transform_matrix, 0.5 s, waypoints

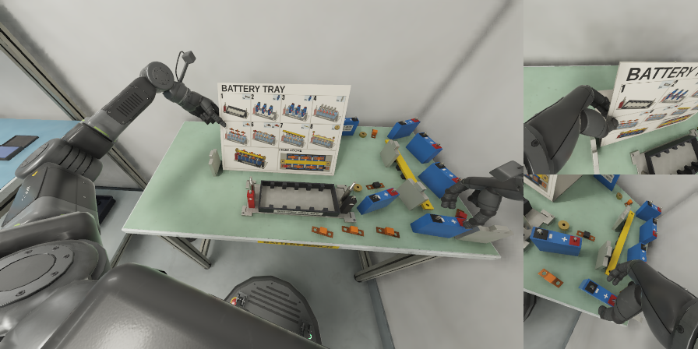R 444 -368 108, -30 -4 -95, 94 14 -30, 52, tips 15 13 124, 23 80 125, 6 80 125, -10 40 66, -21 39 60. L 543 335 154, -14 -77 -62, -85 -23 48, 0, tips 15 -38 124, 23 -52 125, 5 -52 125, -10 -43 56, -22 -42 51. Base. Head 20 48. Camera 97 26 527, 57 22 -79, 33 -94 -2
right matrix: -0.151 0.942 -0.301 0.444 0.989 0.144 -0.045 -0.368 0.001 -0.305 -0.952 0.108; gripper: 0.052; thumb: 0.015 0.013 0.124; index: 0.023 0.080 0.125; middle: 0.006 0.080 0.125; ring: -0.010 0.040 0.066; little: -0.021 0.039 0.060
left matrix: 0.512 -0.847 -0.144 0.543 -0.596 -0.229 -0.770 0.335 0.619 0.480 -0.622 0.154; gripper: 0.000; thumb: 0.015 -0.038 0.124; index: 0.023 -0.052 0.125; middle: 0.005 -0.052 0.125; ring: -0.010 -0.043 0.056; little: -0.022 -0.042 0.051
base: 0.000 0.000 0.000
head: 0.341 0.846

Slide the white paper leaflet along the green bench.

right matrix: -0.150 0.942 -0.301 0.442 0.989 0.144 -0.044 -0.369 0.002 -0.304 -0.953 0.070; middle: 0.006 0.081 0.125; ring: -0.010 0.040 0.067; little: -0.022 0.039 0.059
left matrix: 0.509 -0.847 -0.153 0.545 -0.605 -0.226 -0.763 0.346 0.612 0.481 -0.628 0.162; gripper: 0.015; thumb: 0.015 -0.028 0.124; index: 0.023 -0.063 0.125; middle: 0.005 -0.064 0.125; ring: -0.010 -0.042 0.060; little: -0.022 -0.041 0.054
